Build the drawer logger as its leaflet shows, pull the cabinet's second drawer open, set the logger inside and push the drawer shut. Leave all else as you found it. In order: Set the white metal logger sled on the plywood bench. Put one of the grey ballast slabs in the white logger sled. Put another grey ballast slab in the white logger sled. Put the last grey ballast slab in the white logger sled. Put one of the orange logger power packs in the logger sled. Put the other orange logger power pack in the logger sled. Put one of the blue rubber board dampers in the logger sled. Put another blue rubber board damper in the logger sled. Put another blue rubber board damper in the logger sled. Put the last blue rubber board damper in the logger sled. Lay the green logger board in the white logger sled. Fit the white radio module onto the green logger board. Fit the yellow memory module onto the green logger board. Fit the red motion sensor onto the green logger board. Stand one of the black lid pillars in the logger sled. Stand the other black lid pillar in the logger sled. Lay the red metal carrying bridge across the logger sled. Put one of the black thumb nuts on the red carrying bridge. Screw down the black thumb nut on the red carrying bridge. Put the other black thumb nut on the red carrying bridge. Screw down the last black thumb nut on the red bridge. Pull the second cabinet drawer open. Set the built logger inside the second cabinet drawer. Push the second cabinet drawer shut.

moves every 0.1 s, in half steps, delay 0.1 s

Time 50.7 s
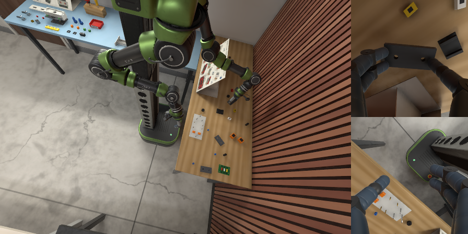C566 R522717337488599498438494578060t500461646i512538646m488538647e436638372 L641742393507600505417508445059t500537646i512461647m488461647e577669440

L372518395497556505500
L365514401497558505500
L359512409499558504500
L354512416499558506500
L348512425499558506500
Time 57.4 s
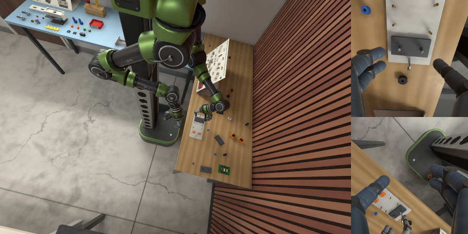C566 R522717337488599498439494579061t500460646i512538646m488538647e437639372 L582749362501600501404501527072t500545645i512456647m488456647e556673429

R550522505515566493500i500502500 L616480499468508487500
R567524506516578488500 L641474505463512480500
R579524505515586486500 L653472513462512476500
R589522503515590482500 L658468526465514473500
R596520497516590478500 L660464536467516471500
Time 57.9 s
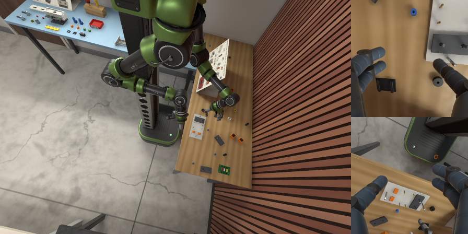C566 R532722338496599511478488597068t500457646i512542646m488542647e447652370 L604745361510597480406516531072t500545645i512456647m488456647e561673432

R603518491514590472500 L658458545470516468500
R607518484516588470500 L652456556474518467500
R610516478515586466500 L645454570478518466500
R608516470514586464500 L639454582482520463500
R602514463514586462500 L634454595485520462500
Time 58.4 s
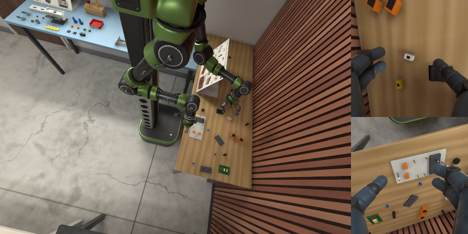C566 R556726336527595516540474588068t500457646i512542646m488542647e467667368 L639736371527586457418544536072t500545645i512456647m488456647e569672440

R597514456514586460500 L627454603490520463500
R591512449514586460500 L617452611494520462500
R586512444514586460500 L610450617498520464500
R580508437514586462500 L602450625502520463500
R573506430514586462500 L595448632506520464500
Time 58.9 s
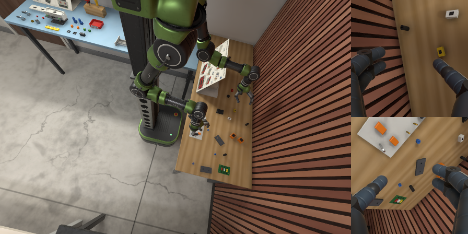C566 R574729327554584501570454554068t500457646i512542646m488542647e476672368 L662728390539575447435564542072t500545645i512456647m488456647e573672446

R565502426516586464500 L585450641509520465500
R554502422516586464500 L576450647513522466500
R544502421519586465500 L563456654516522470500
R533504419519586465500 L551458657520520471500
R525504419521588467500 L540464659523520474500
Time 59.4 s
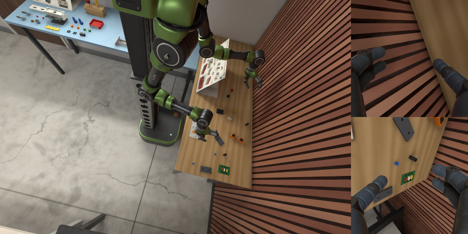C566 R589730310566568470571430497068t500457646i512542646m488542647e489676367 L681717421548568444462573556072t500545645i512456647m488456647e576672456

R517506418521588467500 L529466659525520476500
R510508418522588469500 L520470664526518478500
R504512419524586470500 L513470667529518481500
R497516421526586470500 L503470671531516483500
R490518426526586472500 L498466673534516486500
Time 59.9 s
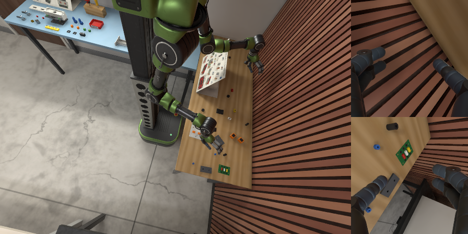C566 R592731293553562442538421451068t500457646i512542646m488542647e498679364 L687711454551569449482567572072t500545645i512456647m488456647e576672465

R485520432528586471500 L491466670534516488500
R480524437529586473500 L485464669535516492500
R479526441531586473500 L476468667536514494500
R478526446531586475500 L467472665536514498500
R477528454533586474500 L458478661537512500500
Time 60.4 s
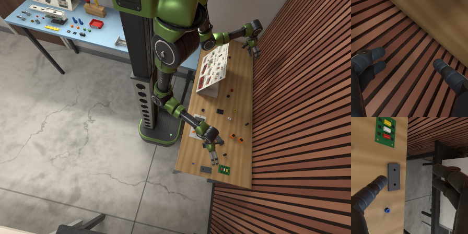C566 R589736279526567430485432429068t500457646i512542646m488542647e506680360 L685705488551577460495549587072t500545645i512456647m488456647e576671473

R479528460535586474500 L451482658536512504500
R480528466537584473500 L442488654535510509500
R483526469538584475500 L433492650535510511500
R486524474539582475500 L422500647534510515500
R489522478541582474500 L415508644533510517500
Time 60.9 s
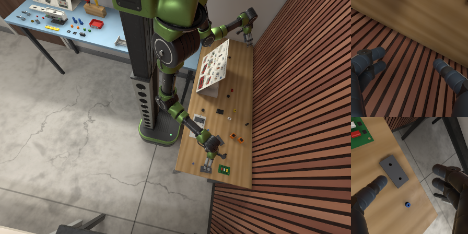C566 R585742272502580439438454437068t500457646i512542646m488542647e511681355 L676702517545585474501528596072t500545645i512456647m488456647e574671479

R494520481541580474500 L406516638530508522500
R497518484543580474500 L400524631526508525500
R503514485543580474500 L393528624523508530500
R508510488545578473500 L387530619521508530500
R512508489543574474500 L383532616518508533500
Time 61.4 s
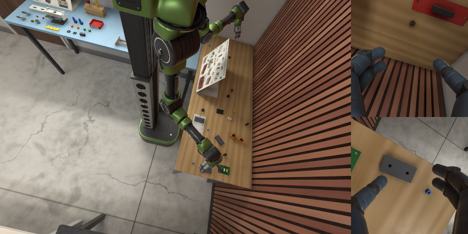C566 R584746269491595472404484478068t500457646i512542646m488542647e518680346 L655707548528595491505508600072t500545645i512456647m488456647e570671486

R512508489541568474500 L379534611516508533500
R510516492533554480500 L379534601513506532500
R507524494524538487500 L385534589511506530500
R503522497515522493500 L405528570508504525500
L429520551506504519500
